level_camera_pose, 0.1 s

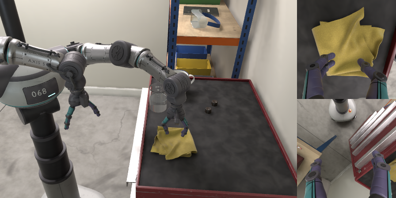R -188 483 586, 0 100 0, 76 0 65, 83, tips 0 -50 96, 8 49 97, -8 49 97. L 91 570 629, 2 100 -9, -99 3 13, 38, tips 0 25 96, 8 -25 97, -8 -25 97. Camera 1573, 0 57 82, 100 -1 0
R453621396500600500576500565083t500500500i500500500m500500500 L523643407502600491401503513038t500500500i500500500m500500500

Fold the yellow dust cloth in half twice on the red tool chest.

L520642407508600495400508499022t500493500i500507500m500507500
